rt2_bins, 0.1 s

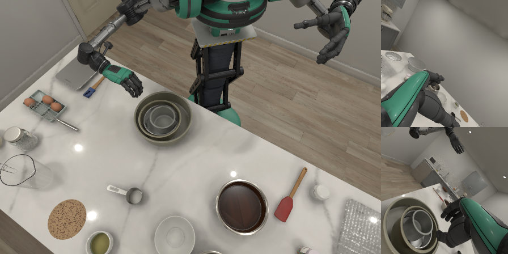R 245 -466 216, 39 27 -88, 45 78 44, 30, tips 15 24 125, 21 69 125, 5 69 126, -12 70 122, -28 72 109. L 413 56 529, 10 -97 -22, -99 -9 -5, 96, tips 15 12 123, 21 -106 124, 4 -106 125, -13 -107 122, -28 -104 102. Camera 785 -383 940, -41 12 -90, 24 97 2

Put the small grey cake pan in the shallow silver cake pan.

1 128 128 128 128 128 128 176 128 128 128 128 128 128 128 128 128 128 128 128 128 128 128 128 128 128 128 128 128 0 128 128 128 128 128 128 128 128 128 128 128 128 128 128 128
